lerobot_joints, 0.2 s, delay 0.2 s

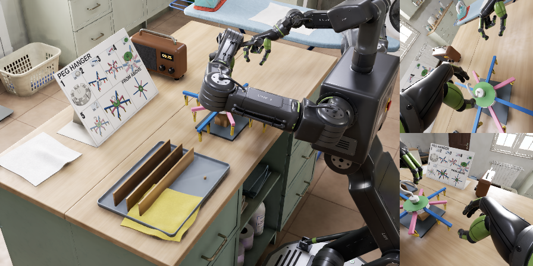R joints 90 80 -90 110 -78 40 -156, 481 -277 172, 1 50 -86, 98 15 9, 38, tips 15 20 124, 24 73 125, 7 74 125, -9 40 66, -21 39 60. L joints 104 22 -92 97 84 -60 33, 492 -42 216, 0 1 -100, -69 72 1, 52, tips 15 -14 124, 24 -80 125, 6 -81 125, -10 -40 66, -21 -39 59. Torso joints 427. Base. Camera -228 1393 1162, 40 -69 -60, -87 -50 0
{"right_j1.pos": 90.1, "right_j2.pos": 80.3, "right_j3.pos": -90.3, "right_j4.pos": 109.8, "right_j5.pos": -78.1, "right_j6.pos": 40.1, "right_j7.pos": -155.8, "right_grip.pos": 40, "right_thumb_x.pos": 14.8, "right_thumb_y.pos": 20.0, "right_thumb_z.pos": 124.1, "right_index_x.pos": 23.6, "right_index_y.pos": 73.3, "right_index_z.pos": 125.0, "right_middle_x.pos": 6.7, "right_middle_y.pos": 73.5, "right_middle_z.pos": 125.3, "right_ring_x.pos": -9.5, "right_ring_y.pos": 40.4, "right_ring_z.pos": 66.2, "right_little_x.pos": -21.1, "right_little_y.pos": 38.7, "right_little_z.pos": 59.8, "left_j1.pos": 104.1, "left_j2.pos": 22.3, "left_j3.pos": -92.0, "left_j4.pos": 97.0, "left_j5.pos": 83.9, "left_j6.pos": -60.0, "left_j7.pos": 33.4, "left_grip.pos": 54, "left_thumb_x.pos": 15.0, "left_thumb_y.pos": -13.5, "left_thumb_z.pos": 124.2, "left_index_x.pos": 23.5, "left_index_y.pos": -80.1, "left_index_z.pos": 125.4, "left_middle_x.pos": 6.3, "left_middle_y.pos": -80.7, "left_middle_z.pos": 124.9, "left_ring_x.pos": -10.0, "left_ring_y.pos": -39.9, "left_ring_z.pos": 66.1, "left_little_x.pos": -21.5, "left_little_y.pos": -38.9, "left_little_z.pos": 59.4, "t1.pos": 427.3, "forward.pos": 0.0, "left.pos": 0.0, "turn_left.pos": 0.0}

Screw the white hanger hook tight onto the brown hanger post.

{"right_j1.pos": 89.8, "right_j2.pos": 80.2, "right_j3.pos": -90.6, "right_j4.pos": 109.7, "right_j5.pos": -78.2, "right_j6.pos": 39.7, "right_j7.pos": -155.9, "right_grip.pos": 41, "right_thumb_x.pos": 14.5, "right_thumb_y.pos": 20.0, "right_thumb_z.pos": 123.8, "right_index_x.pos": 23.6, "right_index_y.pos": 73.4, "right_index_z.pos": 125.0, "right_middle_x.pos": 6.6, "right_middle_y.pos": 73.7, "right_middle_z.pos": 125.3, "right_ring_x.pos": -9.5, "right_ring_y.pos": 40.5, "right_ring_z.pos": 66.3, "right_little_x.pos": -20.7, "right_little_y.pos": 38.9, "right_little_z.pos": 59.1, "left_j1.pos": 110.1, "left_j2.pos": 12.1, "left_j3.pos": -97.6, "left_j4.pos": 97.8, "left_j5.pos": 72.2, "left_j6.pos": -80.0, "left_j7.pos": 85.7, "left_grip.pos": 54, "left_thumb_x.pos": 15.0, "left_thumb_y.pos": -13.1, "left_thumb_z.pos": 124.1, "left_index_x.pos": 23.3, "left_index_y.pos": -80.8, "left_index_z.pos": 125.2, "left_middle_x.pos": 6.3, "left_middle_y.pos": -80.8, "left_middle_z.pos": 124.9, "left_ring_x.pos": -10.1, "left_ring_y.pos": -39.8, "left_ring_z.pos": 66.1, "left_little_x.pos": -21.1, "left_little_y.pos": -39.3, "left_little_z.pos": 59.1, "t1.pos": 430.2, "forward.pos": 0.0, "left.pos": 0.1, "turn_left.pos": 0.0}
